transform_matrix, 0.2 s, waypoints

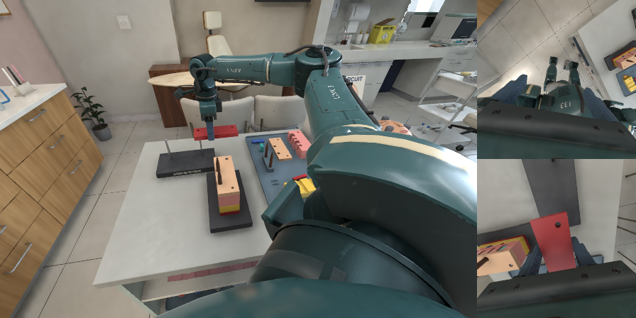R 506 -450 1031, 0 0 -100, 75 -66 0, 55. L 257 131 1387, 0 0 -100, 0 -100 0, 110. Base. Head -52 40. Camera 82 -67 1379, 47 -60 -64, -79 -62 0
right matrix: 0.661 0.750 -0.005 0.506 0.750 -0.661 0.001 -0.450 -0.002 -0.005 -1.000 1.031; gripper: 0.055
left matrix: 1.000 0.001 0.001 0.257 0.001 -1.000 -0.001 0.131 0.001 0.001 -1.000 1.387; gripper: 0.110
base: 0.000 0.000 0.000
head: -0.906 0.697

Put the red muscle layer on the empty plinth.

right matrix: 0.661 0.751 -0.002 0.533 0.751 -0.661 0.000 -0.429 -0.001 -0.002 -1.000 1.032; gripper: 0.042
